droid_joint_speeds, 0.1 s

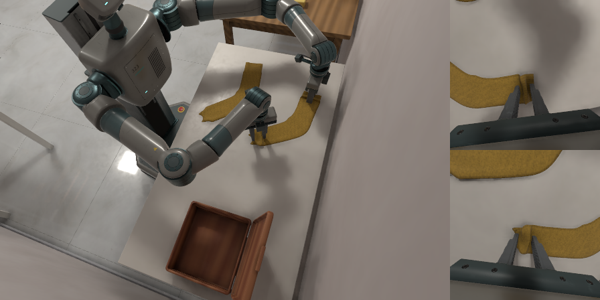R joints 89 13 -88 90 -91 92 -55, 607 19 14, 0 0 -100, 74 67 0, 35. L joints 89 37 -86 76 88 -93 44, 718 290 15, 0 0 -100, -10 99 0, 27. Torso joints 531. Base. Camera 858 -447 1042, -30 31 -90, 85 51 -11

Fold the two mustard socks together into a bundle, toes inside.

[0.00, -0.02, 0.00, -0.04, 0.00, 0.00, -0.02, 0.77, 0.00, -0.03, 0.01, 0.00, 0.00, 0.00, 0.03, 0.83, 0.000, 0.000, 0.000, 0.00]
